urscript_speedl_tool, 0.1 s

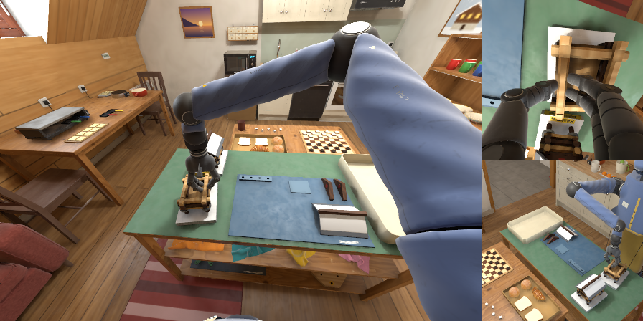R -170 537 463, -5 100 1, -99 -5 -9, 13, tips 0 -19 176, 15 17 178, -15 16 178. Base. Camera 1480, -1 65 76, 100 2 0

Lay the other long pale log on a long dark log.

speedl(in_tool([0.000, 0.000, 0.000, 0.00, 0.00, 0.00]), a=5)
rq_move(234)
set_thumb([0.000, -0.041, 0.011])
set_index([0.000, 0.030, 0.010])
set_middle([0.000, 0.030, 0.010])
set_base([0.000, 0.000, 0.00])
